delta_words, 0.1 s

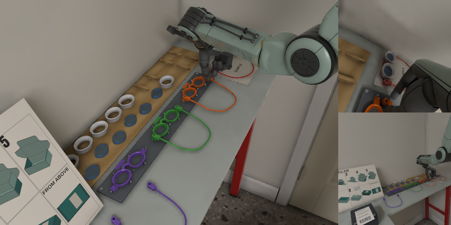R 139 644 921, 0 100 0, 71 1 70, 6, tips 19 38 148, 21 74 150, 8 52 90, -13 48 80. Base. Camera 1428, 0 66 75, 100 0 0

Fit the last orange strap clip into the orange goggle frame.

R right 1 down 4 tipaway 0 close 1t500500500i499500500m500501499r500500500 B500500500
